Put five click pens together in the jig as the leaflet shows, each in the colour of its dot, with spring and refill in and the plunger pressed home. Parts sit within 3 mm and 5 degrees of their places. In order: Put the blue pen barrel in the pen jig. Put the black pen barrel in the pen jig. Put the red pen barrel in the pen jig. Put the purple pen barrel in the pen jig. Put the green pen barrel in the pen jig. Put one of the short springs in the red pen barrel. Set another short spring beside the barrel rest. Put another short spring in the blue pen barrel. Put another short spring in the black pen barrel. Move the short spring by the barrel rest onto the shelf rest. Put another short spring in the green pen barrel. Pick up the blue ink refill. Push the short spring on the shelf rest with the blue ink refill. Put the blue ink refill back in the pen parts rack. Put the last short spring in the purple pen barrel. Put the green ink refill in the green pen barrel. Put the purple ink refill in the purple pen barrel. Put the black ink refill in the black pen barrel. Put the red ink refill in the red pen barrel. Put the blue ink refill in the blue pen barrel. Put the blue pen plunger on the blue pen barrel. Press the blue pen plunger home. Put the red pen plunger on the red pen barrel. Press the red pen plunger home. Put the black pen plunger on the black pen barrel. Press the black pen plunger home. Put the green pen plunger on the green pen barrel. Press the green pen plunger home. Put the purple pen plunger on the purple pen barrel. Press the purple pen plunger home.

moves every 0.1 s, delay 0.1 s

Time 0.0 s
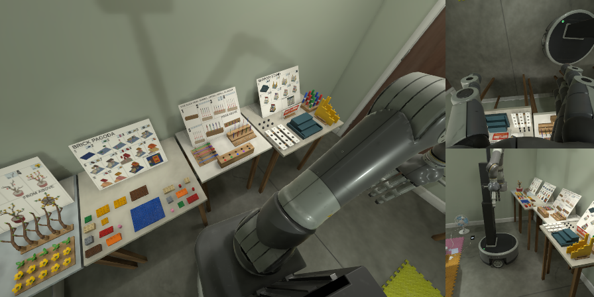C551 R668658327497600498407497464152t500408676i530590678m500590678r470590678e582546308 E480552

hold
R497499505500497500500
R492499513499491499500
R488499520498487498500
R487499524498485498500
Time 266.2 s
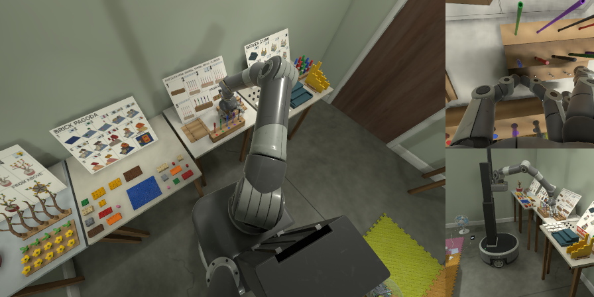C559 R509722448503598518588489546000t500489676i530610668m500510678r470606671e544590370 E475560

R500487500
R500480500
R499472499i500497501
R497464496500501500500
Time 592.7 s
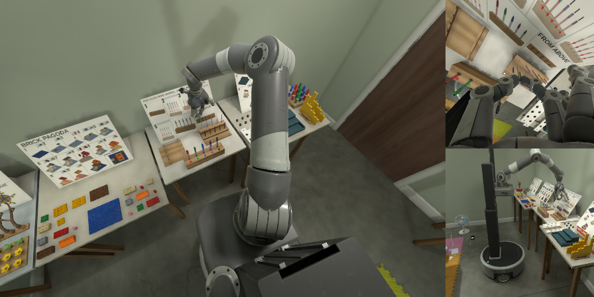C558 R467682426498599514546489588000t500487675i530601674m500509678r470601673e531565358 E480558

R498479483
R499481482
R499483481
R498484479e505486488
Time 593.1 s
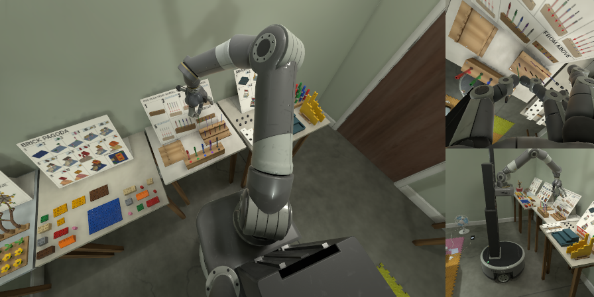C558 R466673418498599513546489588000t500487675i530601674m500509678r470601673e532557352 E480558

R498485477
R498489476499500500500
R498492475
R497494475
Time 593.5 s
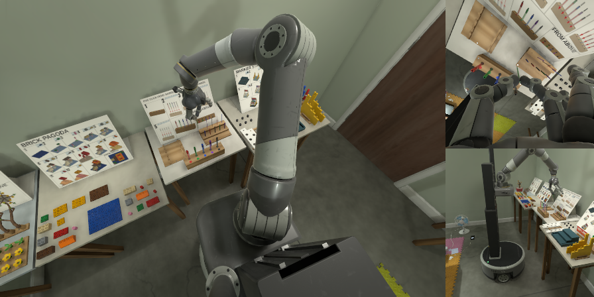C558 R465667408498599513546489588000t500487675i530601674m500509678r470601673e534550346 E480558

R497496475499500500500
R497498473
R498499472e502491489
R498499471
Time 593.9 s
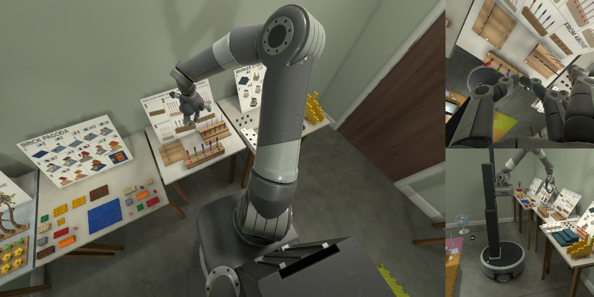C558 R464665396498599513546490588000t500487675i530601674m500509678r470601673e534544340 E480558

R499499472
R498501475
R497503479
R497504483499500500500
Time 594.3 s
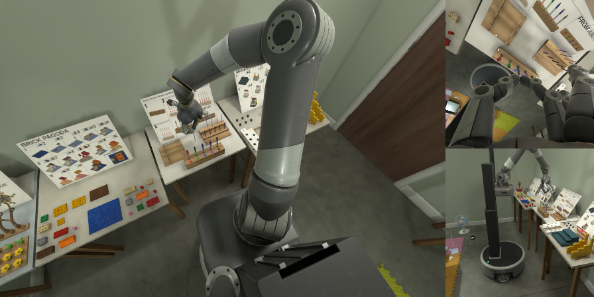C557 R463666385498599513546490588000t500487675i530601674m500509678r470601673e534539335 E480558

R498505486
R498506489
R499505493
R500502496
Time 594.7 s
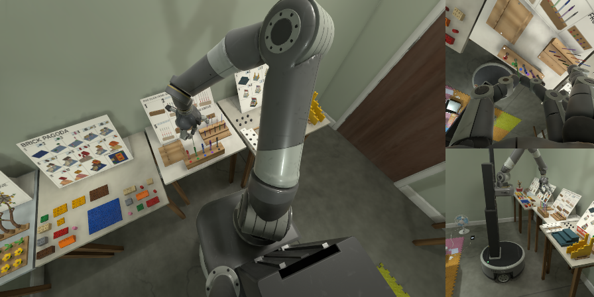C558 R462668379498599512546490588000t500487675i530601674m500509678r470601673e532538333 E480558

hold
R501500500
hold
hold
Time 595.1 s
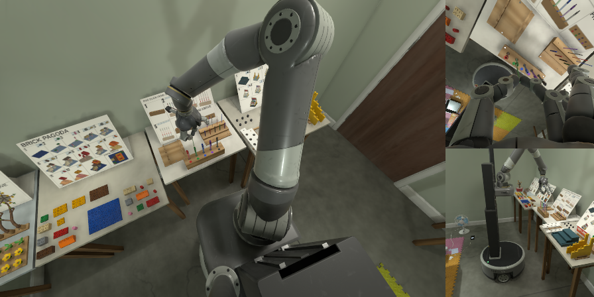C558 R462668378498599512546490588000t500487675i530601674m500509678r470601673e532538333 E480558

hold
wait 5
R499501500501500499500
R498502500502500499500
R498503499502500499500
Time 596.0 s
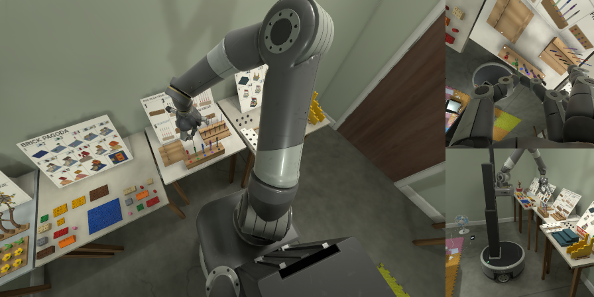C558 R462668378498599512546490588000t500487675i530601674m500509678r470601673e531538333 E480558

R499503498
R500504499
R500504500
R500505500
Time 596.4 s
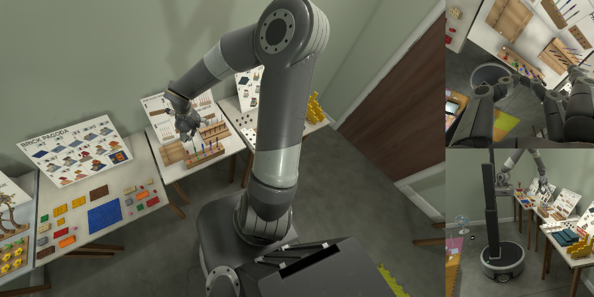C558 R462670378499599514546488588000t500487675i530601674m500509678r470601673e530538333 E480558

R500505500
R500504500
hold
hold
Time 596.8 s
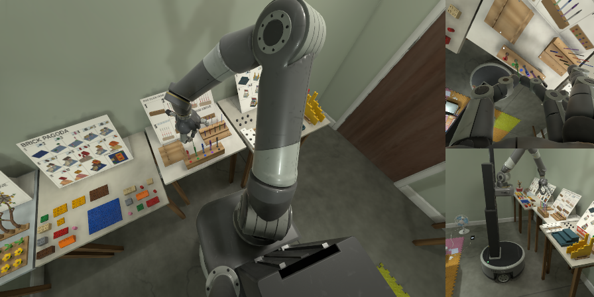C558 R462672378499599514546488588000t500487675i530601674m500509678r470601673e529539334 E480558

hold
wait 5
R501502500
R501504501e502503504
R501506501e501504505
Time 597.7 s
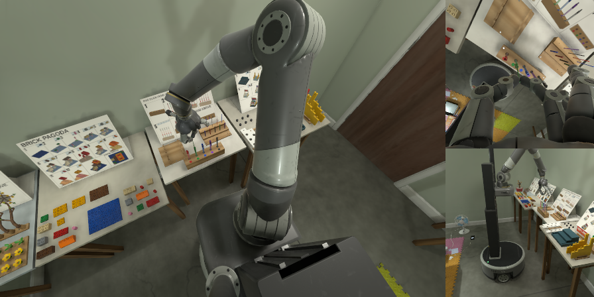C557 R462673378499599514546488588000t500487675i530601674m500509678r470601673e529539334 E480558

R500507500e499503504
R500506500e498503504
R500505500e499502503
R501503500e499501502
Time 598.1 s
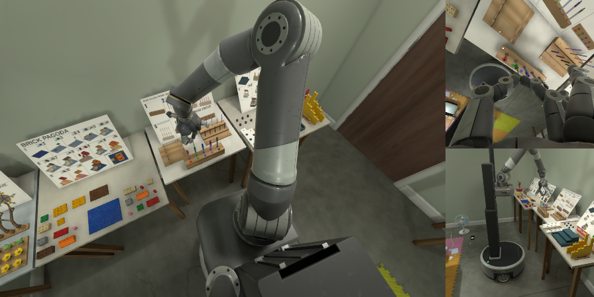C558 R462675378499599514546488588000t500487675i530601674m500509678r470601673e529540336 E480558

Re500501501
hold
hold
R500500500
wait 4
R500501499
R500502499
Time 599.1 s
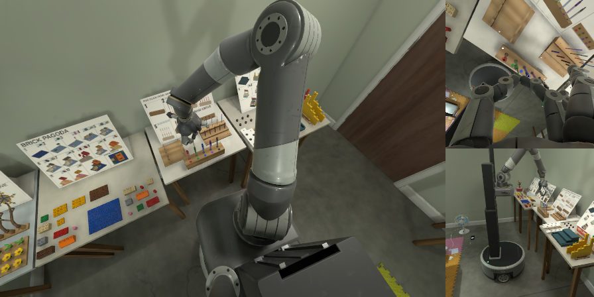C558 R462676378499599514546488588000t500487675i530601674m500509678r470601673e529541337 E480558

R500503499
R500503499
R500504499
R499505499
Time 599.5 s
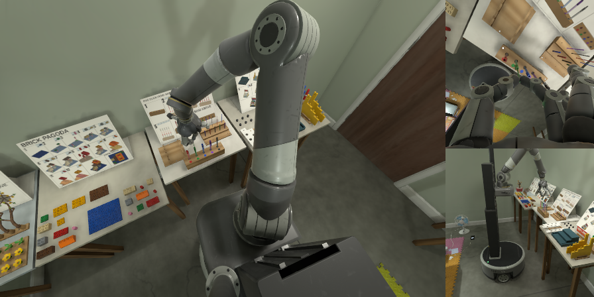C558 R462677378499599514546488588000t500487675i530601674m500509678r470601673e529541337 E480558

R499504500
hold
hold
hold
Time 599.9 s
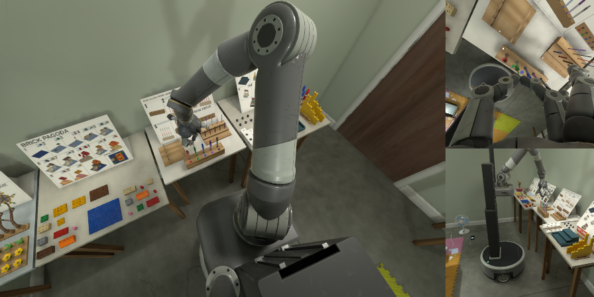C558 R462679378499599514546488588000t500487675i530601674m500509678r470601673e528542338 E480558

hold
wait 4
R500501500
R500508500e500508500
R500516500e500517500
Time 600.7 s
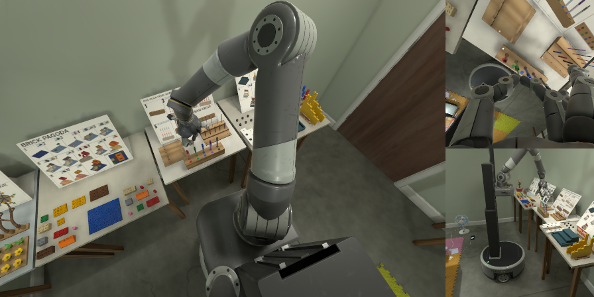C558 R462679378499599514546488588000t500487675i530601674m500509678r470601673e528542338 E480558

R500523500e499522500
R500525500e499523501
R500523500e500522501
R501518500e501519499
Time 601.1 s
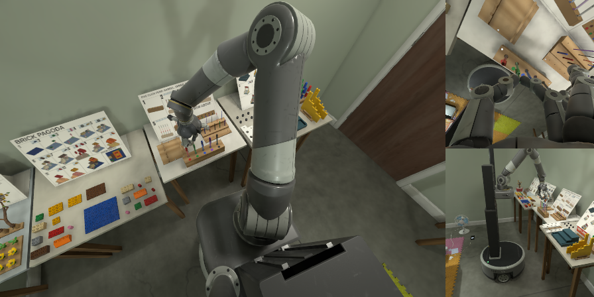C558 R462680378499599514546488588000t500487675i530601674m500509678r470601673e528542339 E480558

R501511500e502514497
Re501506498
hold
hold
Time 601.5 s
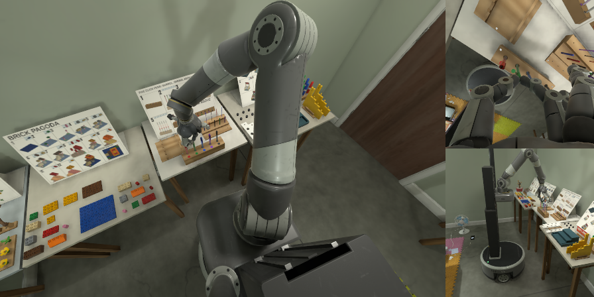C558 R462678378499599514546488588000t500487675i530601674m500509678r470601673e528542338 E480558

hold
hold
hold
hold
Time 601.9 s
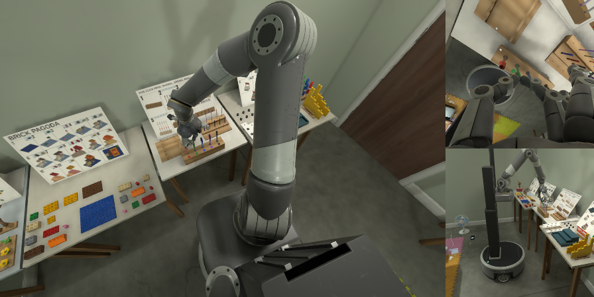C558 R462679378499599514546488588000t500487675i530601674m500509678r470601673e528542338 E480558

hold
hold
hold
hold
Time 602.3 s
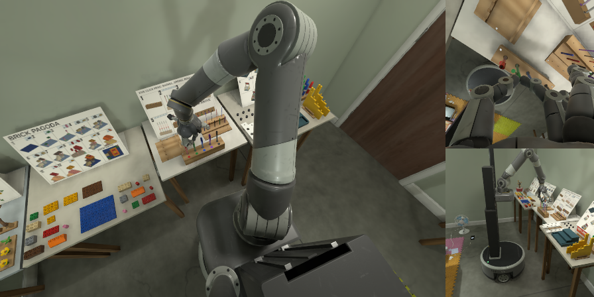C558 R462679378499599514546488588000t500487675i530601674m500509678r470601673e528542338 E480558

Ri500499500m500494498
Rt500502499m500497499
Rt500499500i500501500m500501500
Rt500498500i500501500m500502500
